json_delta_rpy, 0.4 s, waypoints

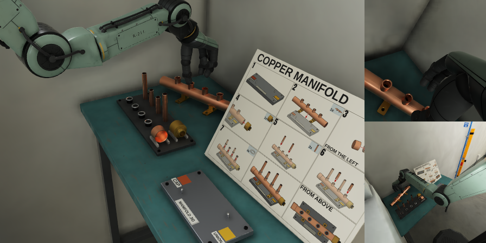R 730 -168 103, 0 0 -100, 100 -8 0, 53, tips 20 20 149, 31 92 150, 8 92 150, -14 48 80. Base. Camera -189 -780 641, 68 49 -54, 59 -81 0

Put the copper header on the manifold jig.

{"arm": {"position": {"x": -2.5, "y": -6.6, "z": -0.4}, "rotation": {"roll": -0.1, "pitch": -0.4, "yaw": -0.1}, "thumb": {"thumb_x": 0.0, "thumb_y": 0.6, "thumb_z": -0.1}, "index": {"index_x": 0.1, "index_y": 0.2, "index_z": 0.0}, "middle": {"middle_x": 0.0, "middle_y": 0.3, "middle_z": 0.1}, "ring": {"ring_x": 0.0, "ring_y": 0.3, "ring_z": 0.1}}, "base": {"forward": -0.2, "left": 0.0, "turn_left": 0.0}}
